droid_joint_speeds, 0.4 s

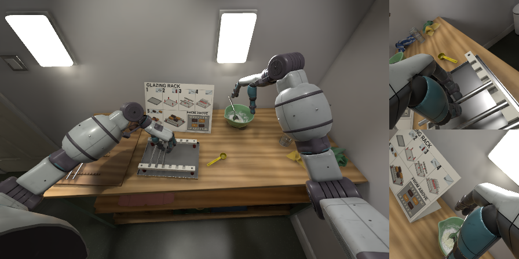R joints 50 22 -23 99 43 -91 -3, 741 -121 282, 0 0 -100, 82 57 0, 119, tips 21 -14 152, 30 130 154, 6 130 155. L joints 29 50 -29 108 83 -76 -52, 529 236 101, 0 0 -100, -11 99 0, 4, tips 22 -46 153, 34 -70 154, 9 -70 155. Torso joints 566. Base. Camera 109 14 726, 67 12 -73, 17 -99 0

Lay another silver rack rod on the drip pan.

[0.00, 0.00, 0.00, 0.01, 0.00, 0.00, 0.00, 0.00, 0.000, 0.000, 0.000, 0.000, 0.000, 0.000, 0.000, 0.000, 0.000, -0.05, 0.01, 0.01, 0.03, -0.06, 0.08, -0.04, 1.00, 0.000, 0.000, 0.000, 0.000, 0.000, 0.000, 0.000, 0.000, 0.000, 0.000, 0.000, 0.000, 0.000]
